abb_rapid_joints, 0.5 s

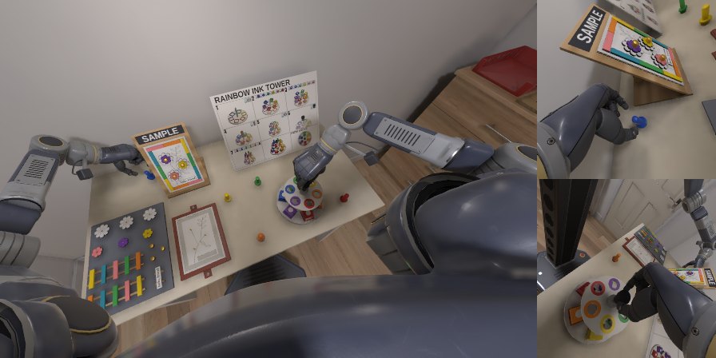R joints 74 78 -99 107 114 -76 -80, 330 -205 150, 0 2 -100, -32 95 2, 13, tips 15 27 124, 15 65 125, 7 45 63, -10 43 56, -22 42 51. L joints 48 70 -82 36 113 -70 -84, 596 356 75, 2 -5 -100, -48 87 -6, 25, tips 16 -19 125, 15 -74 125, 6 -43 74, -10 -40 66, -22 -39 60. Torso joints 613. Base. Head -15 60. Camera 98 -18 657, 48 -13 -87, -26 -96 0
T_ROB_R: MoveAbsJ [74.1,78.1,-98.6,107.2,113.7,-76.3,-80.5], vmax, fine, tool0;
T_ROB_R: g_MoveTo 12.8;
T_ROB_R: Set_thumb [15.2,26.9,123.8];
T_ROB_R: Set_index [14.9,64.8,125.2];
T_ROB_R: Set_middle [6.8,44.6,62.7];
T_ROB_R: Set_ring [-9.8,43.5,55.6];
T_ROB_R: Set_little [-21.9,41.5,51.1];
T_ROB_L: MoveAbsJ [48.2,70.2,-81.8,36.3,112.5,-70.4,-83.9], vmax, fine, tool0;
T_ROB_L: g_MoveTo 24.9;
T_ROB_L: Set_thumb [15.5,-18.8,124.7];
T_ROB_L: Set_index [14.9,-74.2,125.4];
T_ROB_L: Set_middle [6.4,-43.2,73.9];
T_ROB_L: Set_ring [-9.8,-40.1,65.7];
T_ROB_L: Set_little [-21.6,-38.8,59.6];
Set_torso [612.7];
Set_base [0.0,0.0,0.0];
Set_head [-15.4,60.0];

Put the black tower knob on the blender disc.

T_ROB_R: MoveAbsJ [74.0,78.1,-98.6,106.8,113.8,-76.4,-80.7], vmax, fine, tool0;
T_ROB_R: g_MoveTo 0.0;
T_ROB_R: Set_thumb [16.4,45.8,117.9];
T_ROB_R: Set_index [17.8,45.5,118.9];
T_ROB_R: Set_ring [-9.9,42.9,55.7];
T_ROB_R: Set_little [-21.3,41.0,51.5];
T_ROB_L: MoveAbsJ [47.8,69.8,-81.6,36.1,112.2,-69.9,-84.1], vmax, fine, tool0;
T_ROB_L: g_MoveTo 25.1;
T_ROB_L: Set_thumb [15.3,-18.3,124.7];
T_ROB_L: Set_index [14.9,-74.7,125.3];
T_ROB_L: Set_middle [6.3,-43.4,73.7];
T_ROB_L: Set_ring [-9.8,-40.1,65.8];
T_ROB_L: Set_little [-21.3,-38.9,59.1];
Set_base [-0.1,-0.1,0.0];
Set_head [-15.3,60.0];
